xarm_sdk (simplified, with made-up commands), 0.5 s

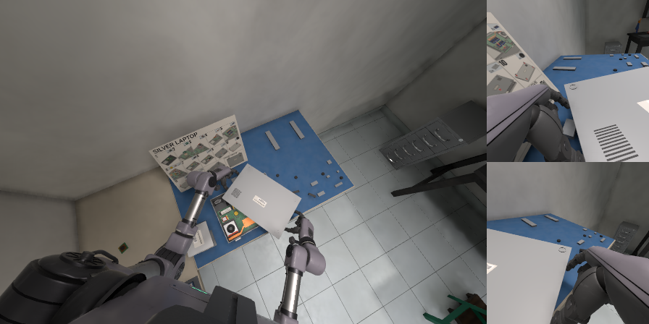R 308 -202 858, 14 42 -89, 93 -37 -2, 57, tips 15 -3 125, 25 95 126, 5 44 74, -11 40 66, -27 38 60. L 404 147 859, -11 -44 -89, -98 18 3, 56, tips 15 2 124, 25 -95 126, 5 -44 74, -11 -40 66, -27 -38 59. Base. Head 19 69. Camera 213 18 1710, 34 12 -93, 32 -95 0
right.set_servo_cartesian([308.0, -201.7, 858.1, -178.5, -26.5, 67.9])
right.set_gripper_position(504)
right.move_thumb(14.9, -2.8, 125.1)
right.move_index(24.9, 94.9, 125.9)
right.move_middle(5.0, 43.5, 74.1)
right.move_ring(-11.3, 40.2, 65.9)
right.move_little(-27.1, 37.8, 59.6)
left.set_servo_cartesian([403.8, 147.4, 858.5, 178.2, -26.7, -99.4])
left.set_gripper_position(498)
left.move_thumb(14.8, 1.9, 124.2)
left.move_index(24.9, -95.2, 125.7)
left.move_middle(5.0, -43.5, 74.3)
left.move_ring(-11.3, -40.2, 65.8)
left.move_little(-27.1, -37.7, 59.0)
base.move(0.0, 0.0, 0.0)
head.move(18.8, 68.7)

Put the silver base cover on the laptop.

right.set_servo_cartesian([308.1, -200.1, 858.2, -178.5, -26.7, 67.9])
right.move_thumb(16.9, -2.6, 124.0)
right.move_index(25.0, 94.4, 125.6)
right.move_middle(5.0, 43.4, 73.9)
right.move_ring(-11.4, 40.4, 65.8)
right.move_little(-27.1, 38.0, 59.3)
left.set_servo_cartesian([403.0, 145.4, 858.5, 178.1, -26.9, -99.3])
left.move_thumb(17.1, 1.5, 124.4)
left.move_index(24.8, -95.4, 125.7)
left.move_middle(5.0, -43.5, 74.4)
left.move_ring(-11.5, -40.2, 65.9)
left.move_little(-27.3, -37.6, 59.1)
base.move(-0.3, -6.3, 1.4)
